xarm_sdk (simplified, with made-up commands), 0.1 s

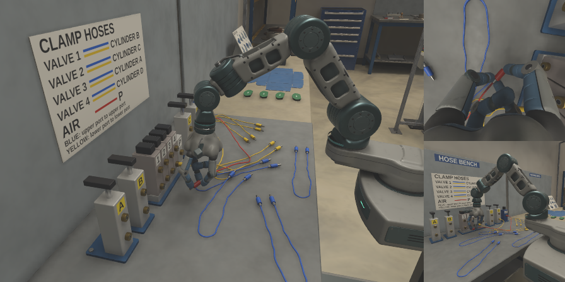R 629 86 70, 6 7 -100, 78 -62 0, 3, tips 0 -12 158, 39 0 158, 0 10 157, 23 0 99. Base. Camera 407 831 606, 22 -86 -46, -97 -24 -1
arm.set_servo_cartesian([628.7, 85.7, 70.1, 179.9, -5.0, 51.6])
arm.set_gripper_position(17)
arm.move_thumb(0.0, -11.8, 157.8)
arm.move_index(38.9, 0.0, 158.4)
arm.move_middle(0.0, 10.4, 157.1)
arm.move_ring(23.4, 0.0, 98.7)
base.move(0.0, 0.0, 0.0)

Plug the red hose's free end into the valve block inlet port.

arm.set_servo_cartesian([629.6, 86.2, 73.4, 180.0, -4.9, 51.6])
arm.set_gripper_position(0)
arm.move_thumb(0.0, -4.9, 154.3)
arm.move_index(35.9, 0.0, 157.6)
arm.move_middle(0.0, -1.2, 151.3)
arm.move_ring(23.4, 0.0, 99.0)
